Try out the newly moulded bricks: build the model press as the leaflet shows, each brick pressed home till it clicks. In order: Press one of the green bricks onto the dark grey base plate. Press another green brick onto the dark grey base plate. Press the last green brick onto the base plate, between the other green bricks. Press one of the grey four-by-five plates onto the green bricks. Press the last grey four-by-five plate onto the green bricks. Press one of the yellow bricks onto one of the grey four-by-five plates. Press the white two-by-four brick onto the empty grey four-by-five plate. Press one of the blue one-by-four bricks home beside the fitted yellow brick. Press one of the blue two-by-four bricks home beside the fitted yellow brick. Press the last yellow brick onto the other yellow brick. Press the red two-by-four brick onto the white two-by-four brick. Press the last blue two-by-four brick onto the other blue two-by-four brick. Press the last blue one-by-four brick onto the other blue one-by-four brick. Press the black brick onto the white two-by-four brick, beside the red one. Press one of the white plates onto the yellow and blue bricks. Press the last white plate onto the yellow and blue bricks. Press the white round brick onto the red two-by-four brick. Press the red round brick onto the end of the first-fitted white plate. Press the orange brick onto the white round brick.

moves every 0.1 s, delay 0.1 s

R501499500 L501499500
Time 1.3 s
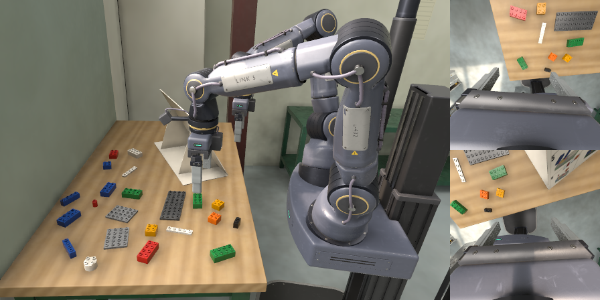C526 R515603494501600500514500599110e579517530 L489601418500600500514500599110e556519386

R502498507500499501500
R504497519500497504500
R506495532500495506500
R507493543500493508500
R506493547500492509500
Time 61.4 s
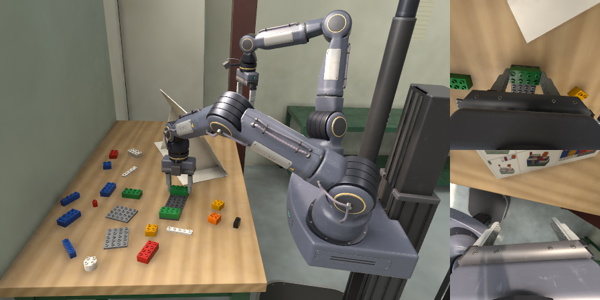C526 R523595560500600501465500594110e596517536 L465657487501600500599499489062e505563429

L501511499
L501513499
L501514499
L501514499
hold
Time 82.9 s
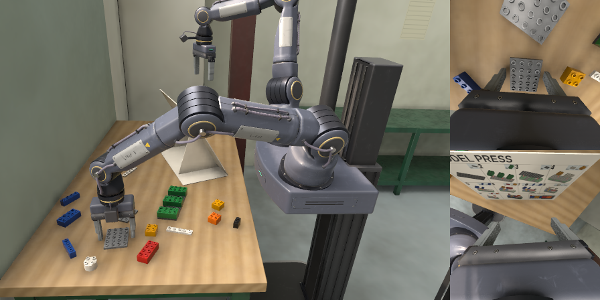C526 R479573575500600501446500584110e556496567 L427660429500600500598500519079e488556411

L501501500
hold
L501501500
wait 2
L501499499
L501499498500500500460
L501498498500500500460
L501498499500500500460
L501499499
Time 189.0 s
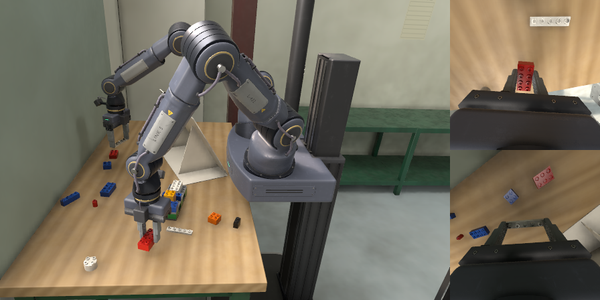C526 R399634536501600500533500594079e464532532 L455647417500600500596500473030e494521405

L506480540500497500500
L507483543500497500500
L508488543500496500500
L508492540500496500500
L508494539501496500500
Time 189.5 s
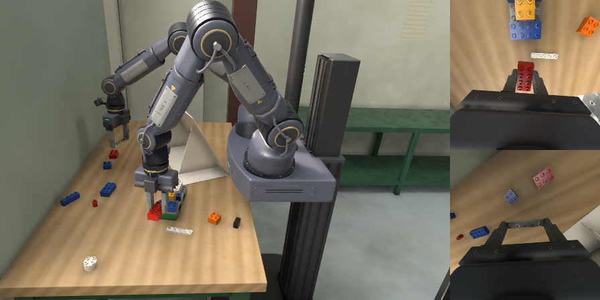C526 R399634536501600500533500594079e464532532 L457639438500600500598500479030e492514417

L507494541501496500500
L506495542500496500500
L505496544500496500500
L506498543500497500500
L507499543501497500500
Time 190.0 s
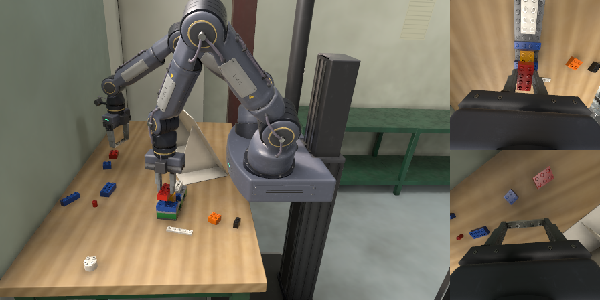C526 R399634536501600500533500594079e464532532 L459637458500600500599500486030e489512427

L509500545
L511502545500499500500
L509506534500499500500
L506510522
L502514509
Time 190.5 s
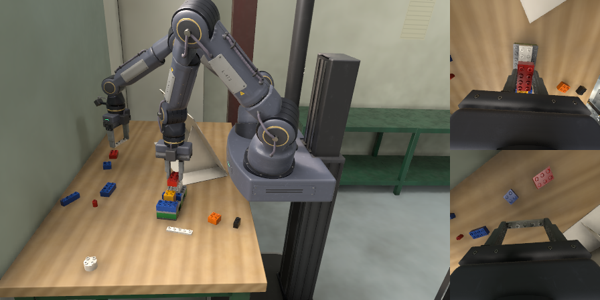C526 R399634537501600500533500594079e464532532 L463639478500600500599500489030e483513443

L501515502
L501509500
L501503500500500500500
hold
hold
hold
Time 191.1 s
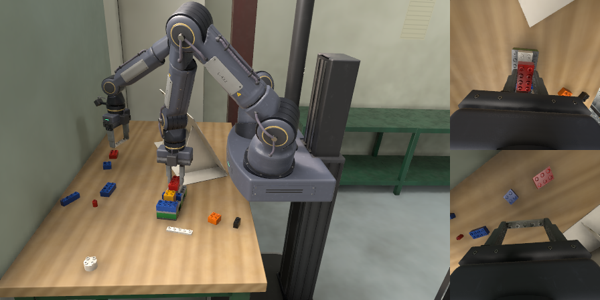C526 R399634536501600500533500594079e464532532 L463644480500600500599500489030e479516448

L500500500
L500500501
hold
L501500500
hold
L501501500
hold
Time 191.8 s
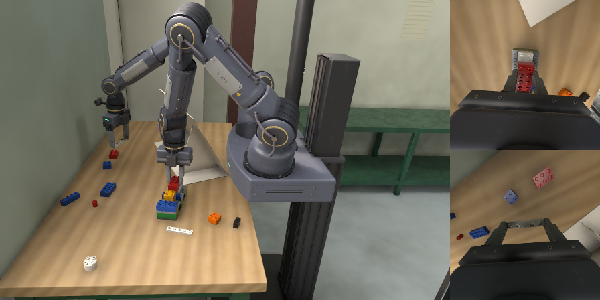C526 R399634536501600500533500594079e464532532 L463644480500600500599500489030e479516448

hold
L501500500
hold
L501501500
hold
hold
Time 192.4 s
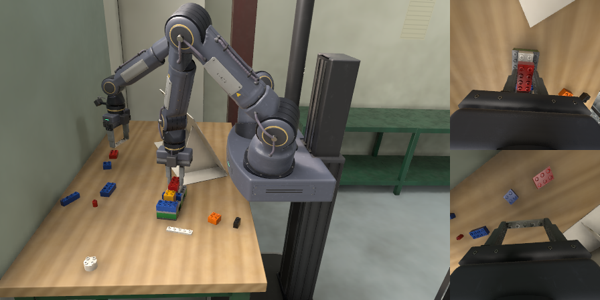C526 R399634536501600500533500594079e464532532 L463645480500600500599500489030e478516448

L500500500
L500501501
L500501501
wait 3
L501502500
L501505500
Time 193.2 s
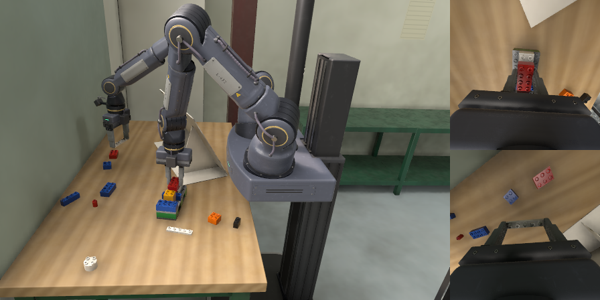C526 R399634536501600500533500594079e464532532 L462645480500600500599500489030e478517448

L501507500
L501508500
L501509500
hold
L501508500
L501509500
hold
L501510500
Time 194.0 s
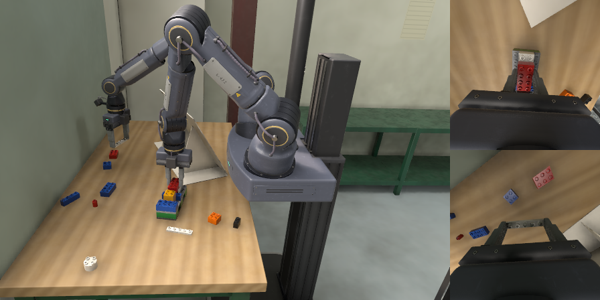C526 R399634536500600500533500594079e464532532 L462646480500600500599500489030e477517449

hold
hold
L501509500
hold
hold
L501499500
L501498500500500500514
L501498500
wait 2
